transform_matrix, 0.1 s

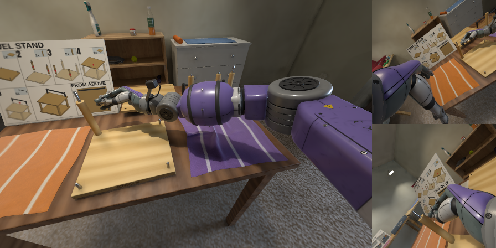R 635 168 136, -17 98 -8, 98 17 3, 0, tips 12 51 120, 21 43 123, 4 55 127, -12 51 121. L 343 422 292, 0 0 -100, -100 0 0, 96, tips 15 12 123, 21 -106 124, 4 -106 125, -13 -107 122. Base. Head -12 40. Camera 227 -18 349, 75 -16 -64, -21 -98 0
right matrix: -0.045 0.985 -0.167 0.635 0.071 0.170 0.983 0.168 0.996 0.032 -0.077 0.136; gripper: 0.000; thumb: 0.012 0.051 0.120; index: 0.021 0.043 0.123; middle: 0.004 0.055 0.127; ring: -0.012 0.051 0.121
left matrix: -0.001 -1.000 0.000 0.343 -1.000 0.001 0.000 0.422 0.000 0.000 -1.000 0.292; gripper: 0.096; thumb: 0.015 0.012 0.123; index: 0.021 -0.106 0.124; middle: 0.004 -0.106 0.125; ring: -0.013 -0.107 0.122
base: 0.000 0.000 0.000
head: -0.208 0.697

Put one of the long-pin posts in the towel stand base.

right matrix: -0.044 0.985 -0.168 0.636 0.071 0.170 0.983 0.165 0.997 0.032 -0.077 0.136; thumb: 0.019 0.073 0.108; index: 0.019 0.032 0.116; middle: 0.004 0.042 0.120; ring: -0.012 0.051 0.122
